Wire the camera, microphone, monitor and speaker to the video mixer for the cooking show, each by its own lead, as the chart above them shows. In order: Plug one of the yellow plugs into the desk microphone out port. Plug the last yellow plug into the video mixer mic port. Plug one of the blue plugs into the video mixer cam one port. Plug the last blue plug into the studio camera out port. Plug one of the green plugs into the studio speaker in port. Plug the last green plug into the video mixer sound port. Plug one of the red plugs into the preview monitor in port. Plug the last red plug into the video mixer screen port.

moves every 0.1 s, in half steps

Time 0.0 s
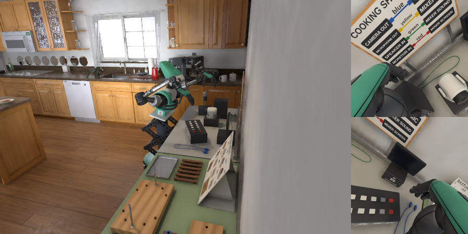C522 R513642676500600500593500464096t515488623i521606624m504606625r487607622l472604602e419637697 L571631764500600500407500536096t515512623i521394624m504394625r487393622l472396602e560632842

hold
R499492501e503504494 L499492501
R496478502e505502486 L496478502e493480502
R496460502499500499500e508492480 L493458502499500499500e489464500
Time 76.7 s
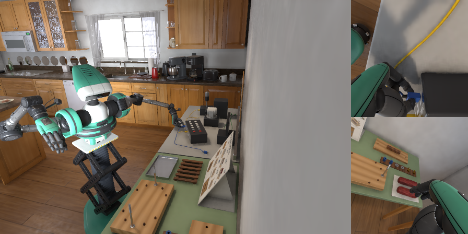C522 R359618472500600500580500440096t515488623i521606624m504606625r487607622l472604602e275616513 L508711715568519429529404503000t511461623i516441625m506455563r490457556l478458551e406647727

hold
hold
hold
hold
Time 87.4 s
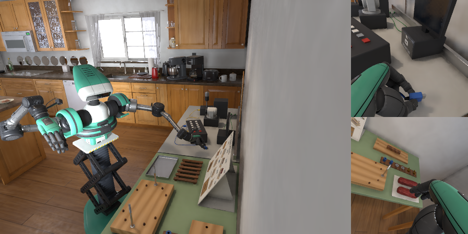C522 R359618472500600500580500440096t515488623i521606624m504606625r487607622l472604602e275616513 L544709613560576476462500407000t515464624i517444625m507455563r490458556l478459551e456651666

L494476500e502484507
L487454502497500503500
L462438508492502509500
L435430519485502516500
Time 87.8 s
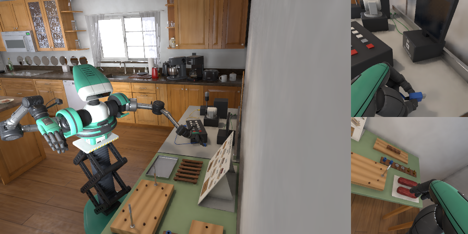C522 R360618472500600500580500440096t515488623i521606624m504606625r487607622l472604602e275616513 L540701613558577474462497408000t515464624i517444625m507455563r490458556l478459551e456647671

L414424524479504522500
L402424523475504526500
L393434517470506532500t505478491r500499499
L388448507466506536500e465470577
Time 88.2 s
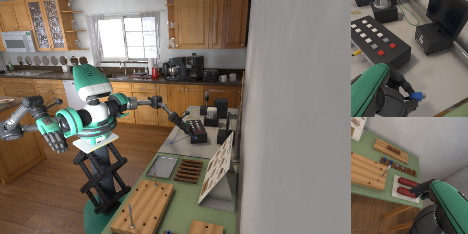C522 R359618472500600500580500440096t515488623i521606624m504606625r487607622l472604602e275616513 L520687617543580459462475411000t515464624i517444625m507455563r490458556l478459551e451641689

L381464495462508541500e462474572
L378480484457508542500e461480565
L383494475455508542500
L394504469454508540500
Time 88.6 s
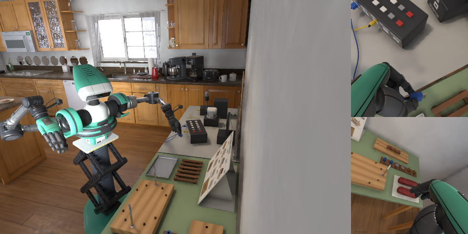C522 R359618472500600500580500440096t515488623i521606624m504606625r487607622l472604602e275616513 L495682613520573435469441425000t516465624i517444625m507455563r490457556l478459551e443637702

L416510470460508534500
L440510476470506526500
L468506487482504516500
hold
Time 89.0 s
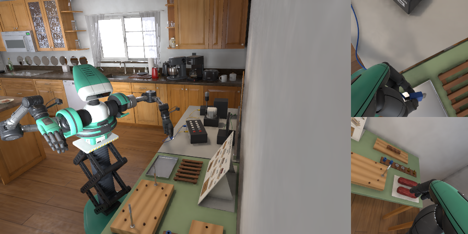C522 R359618472500600500580500440096t515488623i521606624m504606625r487607622l472604602e275616513 L482683608505559420479422441000t516465624i517444625m507455563r490457556l478459551e439636708

L499500499
hold
hold
B501504503
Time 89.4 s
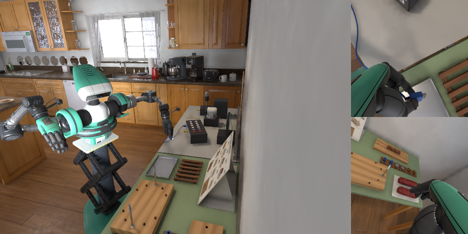C522 R359618472500600500580500440096t515488623i521606624m504606625r487607622l472604602e275616513 L481683608504559419480422441000t516465624i517444625m507455563r490457556l478459551e439636708

B503511508
B505520515
B507529521
B509537526
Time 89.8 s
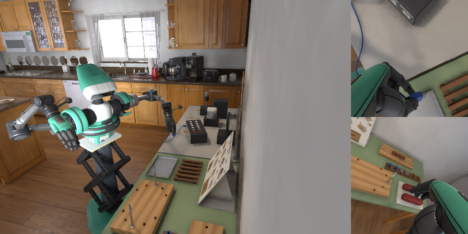C522 R373618478500600500583500444096t515488623i521606624m504606625r487607622l472604602e285617515 L489683620508559420482422440000t516465624i517444625m507455563r490457556l478459551e441636716

B511545531
B513551537
B514557541
B514562545
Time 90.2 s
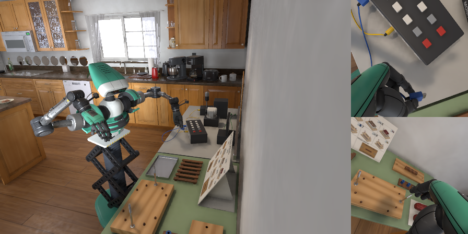C522 R406618497500600500588500453096t515488623i521606624m504606625r487607622l472604602e312616524 L505683650517559421489422439000t516465624i517444625m507455563r490457556l478459551e447636739

B515567548
B516570550
B516572551
B516573552
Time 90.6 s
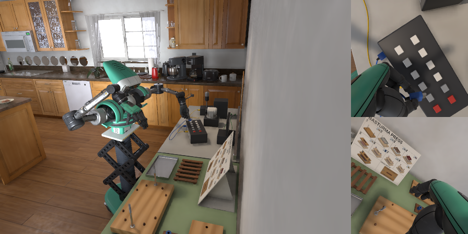C522 R445618527500600500594500466096t515488623i521606624m504606625r487607622l472604602e347616540 L521683693528559424498422438000t516465624i517444625m507455563r490457556l478459551e451636772

B516572552
B516571551
B515569550
B515566547
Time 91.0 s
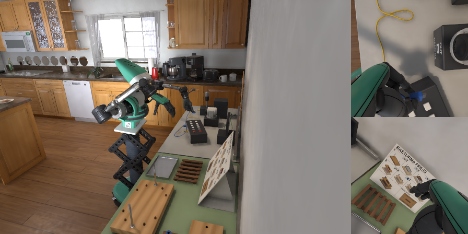C522 R479618563500600500598500480096t515488623i521606624m504606625r487607622l472604602e381616561 L531683738538559429507421438000t516465624i517444625m507455563r490457556l478459551e449636806

B514561544
B513555540
B512549535
B511542530
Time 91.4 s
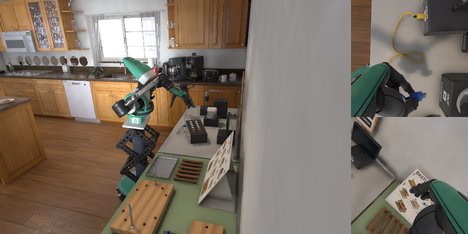C522 R502618593500600500600500491096t515488623i521606624m504606625r487607622l472604602e406616582 L534683773546559433513421440000t516465624i517444625m507455563r490457556l478459551e445636833

Lt505477491i503522490 B509535525
B506526519
B504518512
B502509506
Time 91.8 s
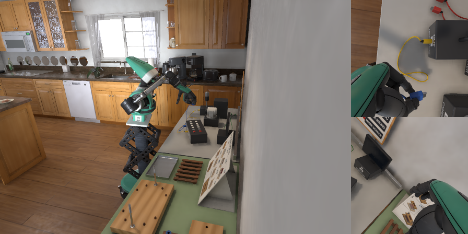C522 R511618608500600500600500496096t515488623i521606624m504606625r487607622l472604602e417616593 L534683789549559436516421441000t518465624i518444625m507455563r490457556l478459551e442636846

hold
hold
hold
hold
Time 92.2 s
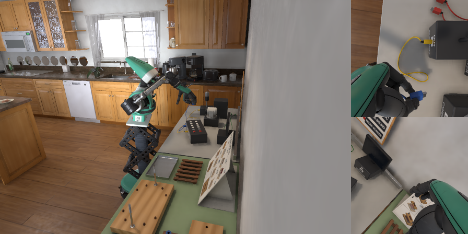C522 R511618607500600500600500496096t515488623i521606624m504606625r487607622l472604602e418616594 L534683788549559436516422440000t518465624i518444625m507455563r490457556l478459551e442636847

hold
hold
R503504497503502500500
R508512491507504498500
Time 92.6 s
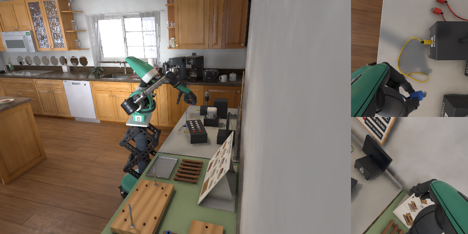C522 R511618607500600501600500495096t515488623i521606624m504606625r487607622l472604602e418617594 L534683788549559436516421440000t518465624i518444625m507455563r490457556l478459551e442636847

R515522487516508498500
R525530485521512498500e513534493
R536542485527514498500e518540492
R546554489532516498500e527552492
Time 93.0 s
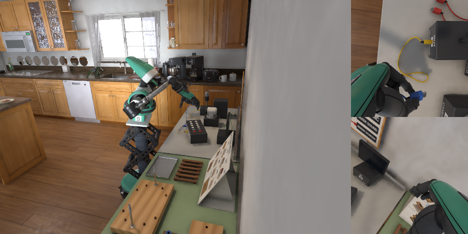C522 R517626605503598517599500487096t515488623i521606624m504606625r487607622l472604602e420623592 L534683788549559436516421440000t518465624i518444625m507455563r490457556l478459551e442636847

R558566497538518497500e541566495
R572576511541520500500e549572497
R586582529544518503500e564570505
R598582557543516504500e578564513
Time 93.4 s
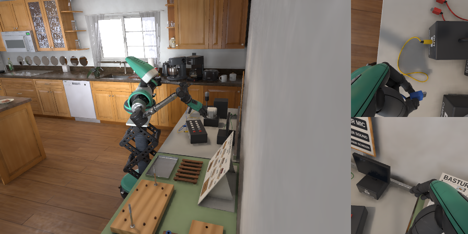C522 R532641609505589545597507475096t515488623i521606624m504606625r487607622l472604602e431637592 L534683788549559436516422440000t518465624i518444625m507455563r490457556l478459551e442636847

R607586585541514509500e588562523
R614580613537510510500e597554534 Lt502478491
R614570641533506512500e607542546
R611560668526504511500e611528558
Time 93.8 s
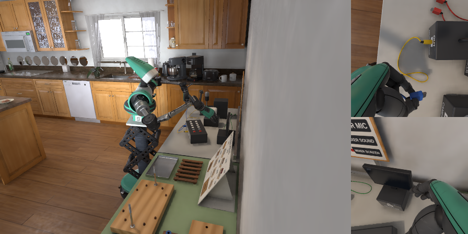C522 R555656635501575566594522473096t515488623i521606624m504606625r487607622l472604602e451649599 L534683788549559436516422440000t517465624i518444625m507455563r490457556l478459551e442636847

R602548690517502511500e611514569
R589536705510500510500e608498578
R571524713503498506500e604480585
R556514712496498502500e593470591
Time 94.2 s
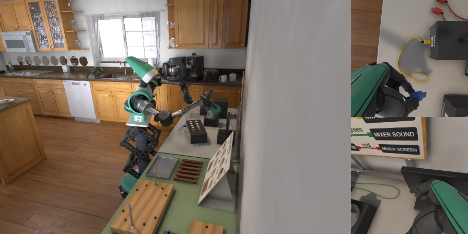C522 R572663677495571570592530476096t515488623i521606624m504606625r487607622l472604602e474649615 L534683788549559436517422440000t517465624i518444625m507455563r490457556l478459551e442636847

R540504703491498497500e581460595
R525502689487498493500e569452596
R515498671483498489500e555444593
R509496651481500485500e544444591
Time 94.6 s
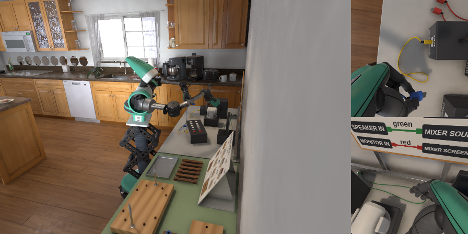C522 R577664714497578563594523475096t515488623i521606624m504606625r487607622l472604602e488639634 L534683788549559436516422440000t517465624i518444625m507455563r490457556l478459551e442636847

R505490629481500482500e532446585
R500490608481500482500e521450574
R500490588484500482500e515452569
R501490569487500482500e509460558
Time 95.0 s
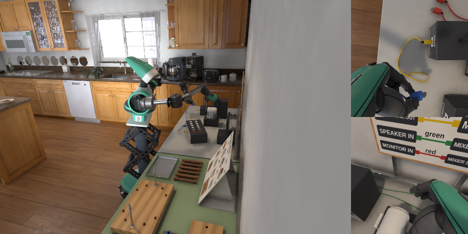C522 R578662735507585553596508474096t515488623i521606624m504606625r487607622l472604602e493629651 L534683788549559436516421440000t517465624i518444625m507455563r490457556l478459551e442636847

R500488552490500485500e503470544
R500494535493500490500e501482531
R499494521496500493500e501486520
R500498508
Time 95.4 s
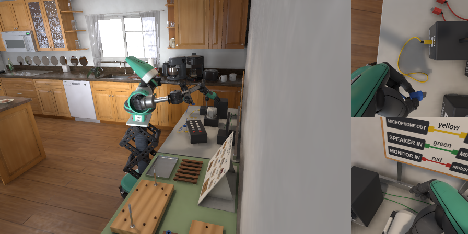C522 R578661742513587548596500474096t515488623i521606624m504606625r487607622l472604602e494624658 L534683788549559436516421440000t517465624i518444625m507455563r490457556l478459551e442636847

hold
hold
hold
Rt500503501i500497501m500496500r500496500l500497502 L505510489490502499500
Rt500504501i500495501m500495500r500495500 L511524474479504496500
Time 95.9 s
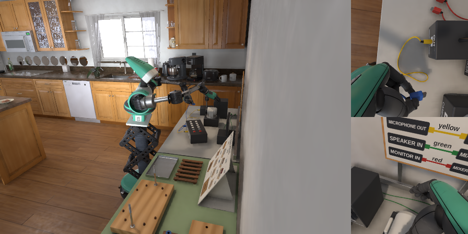C522 R578661742513587548596500474096t515489623i521605624m504605625r487605622l472604603e494624658 L534683788549557435516420442000t517465624i518444625m507455563r490457556l478459551e442636847

Rt500505501m500495500r500495500l500497502 L516536454466506495500
R500502500t500505500i500494500m500495500r500495500l500496502 L521546437459508494500
R500518500t500506500i500495500m500495500r500495500 L522556419456510494500
R500538500t500505500i500495500m500495500r500495500l500497501 L518566405456510494500
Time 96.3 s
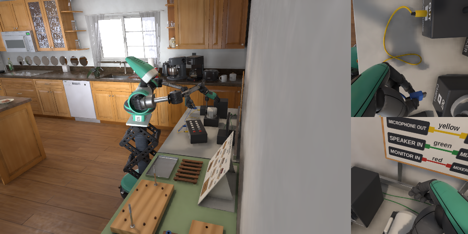C522 R578662742513587548596500474086t515496624i521597625m504598625r488598622l472599605e494624658 L538692775547536419510407464000t517465624i518444625m507455563r490457556l478459551e445639846

R500554500t500506500i500495500m500495500r500495500 L514568398456508494500
R500558500t500506500i500495500m500495500r500495500 L514568403457508493500
R500548500t500506500i500495500m500495500r500495500l501496502 L523564426464506494500
R500536500t500506500i500495500m500495500r500495500l501491503 L530558451473504497500
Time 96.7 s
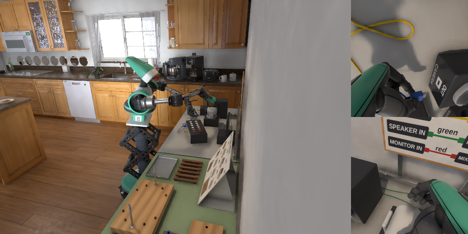C522 R579673742513586548596500474072t515503624i521590625m504592625r488592622l472596606e494630658 L542705756543510410505400492000t517465624i518444625m507455563r490457556l478459551e455649841

R500522500t500505500i500495500m500495500r500495500l500487503 L532546475484502496500
R499512501t500505500i500495500m500495500r500495500 L528534488
R497506500t500501500i500495500m500495500r500495500l500494500 L515518495
R499508501t499500500i500495500m500499500r500495500l500495500 L506506497
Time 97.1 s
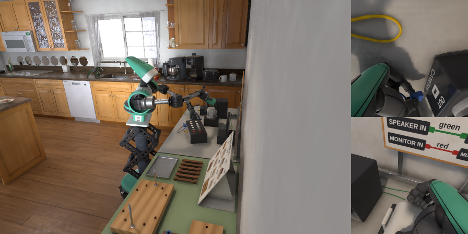C522 R578676742513586549596500474063t516507624i521584625m504587625r488585622l472583609e495631658 L547712752542503409503400499000t517465624i518444625m507455563r490457556l478459551e460656837

Rt499500500i500495500m500499500r500495500l500495500
R499506501i500495500r500495500l500494500
Ri500495500r500495500l500495500e500494500
Ri500495500l500495500
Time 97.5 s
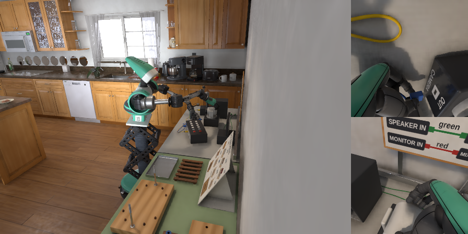C522 R579676742513586549596500474061t516506624i521577625m504587625r488582622l472575609e495631658 L547712752542503409503400499000t517465624i518444625m507455563r490457556l478459551e460656837

Ri500495500r500495500l500495500
Ri500495500l500495500
Ri500495500l500495500
Ri500495500r500495500l500495500 L506498500500502503500e508494497
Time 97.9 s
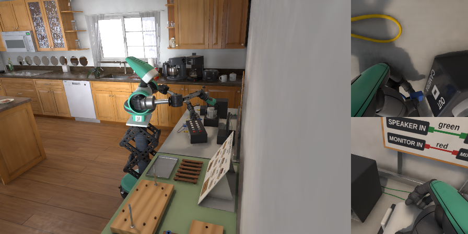C522 R579676742514586549596500473058t516506624i521572626m504587625r488581622l472569609e495630658 L547712752542503409503400499000t517465624i518444625m507455563r490457556l478459551e460656837

Ri500494500r500495500l500495500 L516498501502506507500
Ri500494500r500495500l500495500 L523496499504506507500
Ri500494500l501495500 L521496498503504506500
Ri500494500l501495500 L517498497
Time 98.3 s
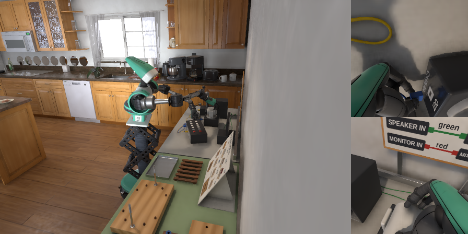C522 R579676742514586548596500473055t516506624i521565626m504586625r487581622l472563609e495630658 L551712752539506408508400497000t517465624i518444625m507455563r490457556l478459551e464656834

Ri500493500l500495500 L516498498
Ri500493500r500495500l500495500 L513498498
Ri500493499r500499500l500495500 L510498501
Ri500493499l500495500 L507498501
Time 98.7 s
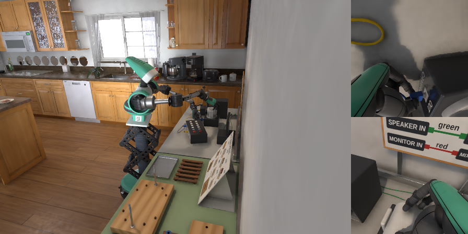C522 R579676742514586548596499473050t516506624i521557626m504586625r487581622l472556609e495630658 L553711751539506408508400497000t517464624i518444625m507455563r490457556l478459551e465656833

Ri500494500
Rt499507500i500499500m500499500r500499499l500506500
Rt499517499i499496497m500496499r500498499l500514500
Rt500520499i499495497m500495500
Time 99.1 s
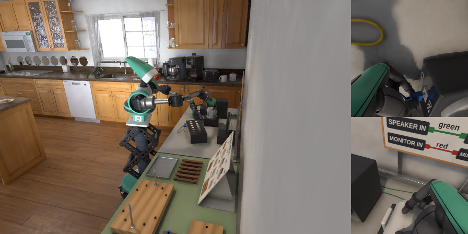C522 R578676742513586548596500474046t516508624i521551625m504588625r487582621l472560609e495630658 L553711751539506408508400497000t517464624i518444625m507455563r490457556l478459551e466656833

Rt499512500i500499499m500496500r500499500
Rt499509500i500503501
Rr500499500 L506500500506500500500
L506498500514500500500
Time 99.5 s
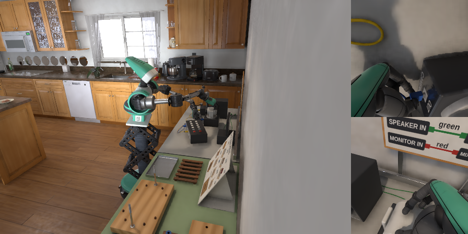C522 R578676742513586549596500474045t516509625i520551624m504589626r487582621l472567609e495630658 L554711751539508408508400495000t517464624i518444626m507455563r490457556l478459551e466656833

L507498498506500503500
L507502498485500508500
L508504500480498509500
L511502500496498504500
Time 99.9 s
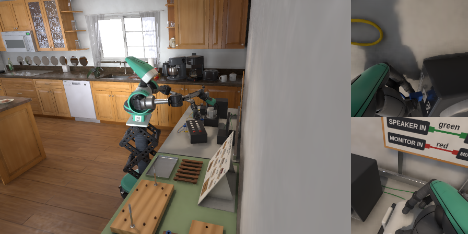C522 R578676742513586549596500474046t516509625i520552624m504589626r487582621l472567609e495630658 L554711751538505408512401499000t516464624i518444626m507455563r490457556l478459551e466657832

L516498498510500504500
L522496494510500510500
L524496495506498511500
L520496494t507479492i503524489
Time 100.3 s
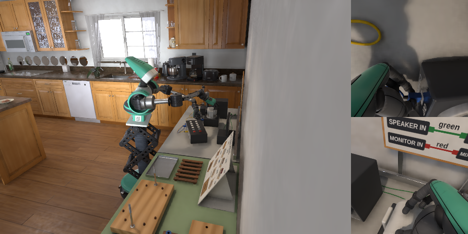C522 R578676742513586549596500474045t516510625i520552624m504589626r487583621l472567609e495630658 L556712752538513408518402494000t513463623i517442626m507455563r490457556l478459551e469656830

hold
L514498494t510481493
hold
hold
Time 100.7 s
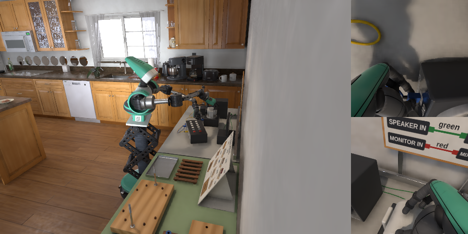C522 R578676742513586549596500474045t516510625i520552624m504589626r487583621l472567609e495630658 L556711752538513408518402493000t512463623i516442626m507455563r490457556l478459551e470656830

L521498492502500504500
L528496491502498510500
L527496492t505480492
Rt499508499i500499500 L521498492500498503500
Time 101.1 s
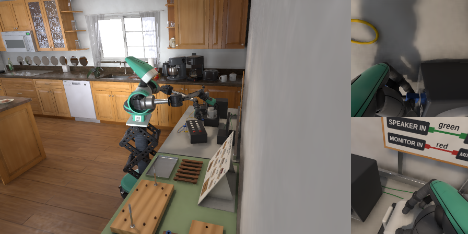C522 R578676742513586549596500474044t516512625i520552624m504591626r487584621l472567609e495630658 L558711751537516409523403492000t509462622i516442626m507455563r490457556l478459551e472656828

Rt499509499i500498499
Rt499510499m500492499
Rt499512499i500498499
Lt510482493
Rt500514499i500498500m500491499 L514496494500496500500
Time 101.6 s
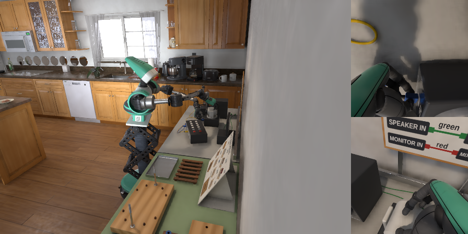C522 R578676742513586548596500474043t516512624i520549623m504591626r487584621l472567609e495630658 L558711751537516408524403492000t508461622i516442626m507455563r490457556l478459551e472656828

Rt500515498i500498499 L511496491502488504500
Rt500512499i501500500 L507496490503478508500
Rt499505499i500504501m500493499r500499500 L508496488503474508500
L510496487503476508500
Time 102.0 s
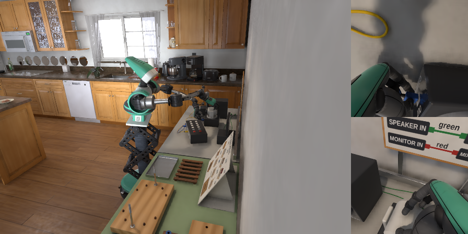C522 R578676742513586548596500474044t516512624i521550623m504591626r487584621l472567609e495630658 L558711751548521415530405494000t508460621i516441626m507455563r490457556l478459551e472654829

L514496488500484506500e508486497
Rt499508500i500499500m500493499r500499500 Lt510484494
L515498492
Rt499510499m500492499r500498500
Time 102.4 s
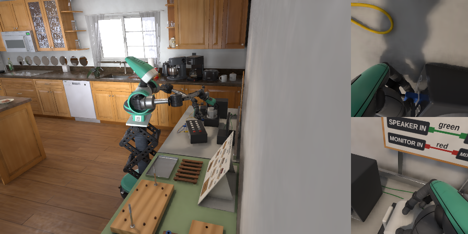C522 R578676742513586549596500474043t516512624i520550624m504591626r487584621l472567609e495630658 L558711750551522417533406495000t508460621i516441626m507455563r490457556l478459551e472652829

Rt499506499i500501500m500493499r500499500
hold
Rt499508499i500501500
Rt499509500i500499500 Lt511484494
Rt499511500i500498500m500492500r501498501
L501498496
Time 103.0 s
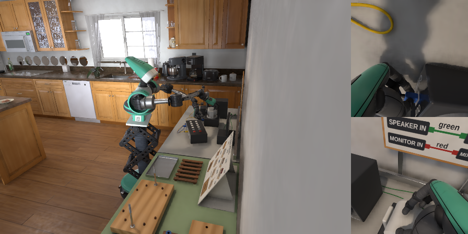C522 R578676742513586549596500474043t516512625i520550624m504591626r487584621l472567609e494630658 L558711750551522417533406495000t509460621i516441626m507455563r490457556l478459551e472652829

Rt499505499i500501500m500493499r500499500 L490498499
L489500500
L489500500
hold
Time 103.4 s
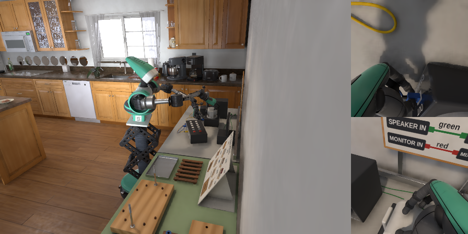C522 R579676742513586549596500474045t516510624i520551624m504589625r487583621l472567609e495630658 L557711750552521417532405496000t512463623i517443626m507455563r490457556l478459551e471652831

hold
hold
R499480501 Lt503490497i501513495
R497456497499498501500 L496500502t500499500i500499500
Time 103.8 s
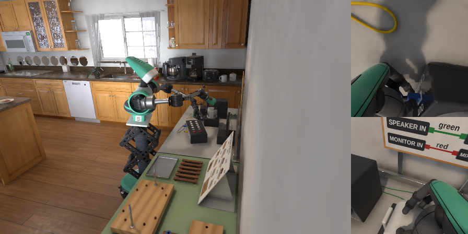C522 R579674742513587548596500474039t516515624i520551624m504586625r487583621l472567609e495630658 L557711750552521417532405496000t512464623i516443626m507455563r490457556l478459551e470652831

R484438471492492509500t500507500i500499500m500494500r500499500 L496500502t500501500
R464444433486484517500t500505500i500498500m500496500l500498500 L493498504t501501500i501499500
R448466401482480522500t500496502i501511504m500503501r500505501l500507501e481472418 L478496518t501502500i500499500
R440492383479478525500t499480502i501536505m500515501r500514501l499522500e476480412 L464490535t501502500i500498500
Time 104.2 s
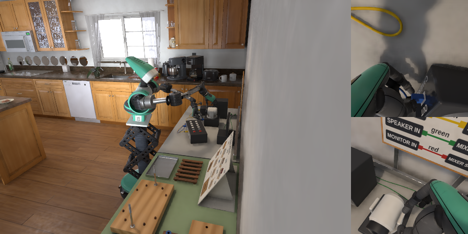C522 R570665727498592540598509483042t515515625i521558627m504586626r487586622l472572610e492624648 L554710753552521417532405496003t512466623i517440626m507455563r490457556l478459551e469651832

R436510379478476526500t500471499i500548500m500522500r500519500l500533494e471490412 L453470555t501505500i499493499m500501504r500502504l500500502
R436516379478476526500t500477497i499535497m500517499l500523494 L454446566t501505501i498494499m500501506l500501503
R436526379479478525500i500521495r500509499l501513495 L462414569t502504501i499497500m500500506r500502507l501502506
R437536380479480522500r500505500l501506497 L471392566i499500500m500500503l500501504
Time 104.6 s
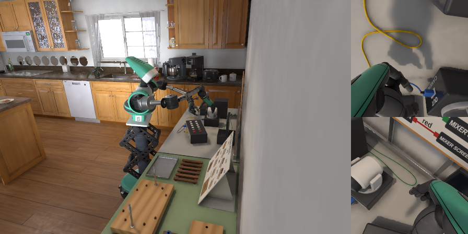C522 R557670702478594525597524496096t515489623i521603625m504606625r487605622l472601604e486624630 L545697766552521417532405496011t514471624i516434626m507456569r490460562l479460556e456645841

R441542381478480520500m500501500l500504498e461506436 L479378563m500500502r500500504l500500503
R446544383477478522500i500503499 L483372561m499500502r500500502l500500502
R453554395474476525500l500501499 L488368560r500500502
R459570412471474525500 L490368560m500500502r500500502l500500501
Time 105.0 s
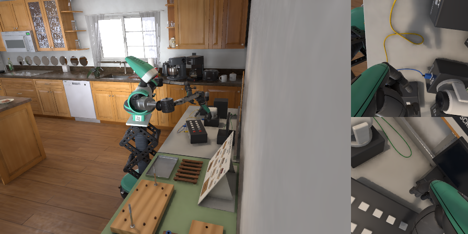C522 R546680679461592504592538505096t515488623i521604625m504606625r487607622l472603603e478626619 L542671778552522417532405495011t515472624i515434625m506456571r490460565l478460558e446637845

R477572448479482516500 L496372557m500500502l500500501
R491566478490492507500 L499384551m500500502
R498542496 L498406542m500500502
L498426534
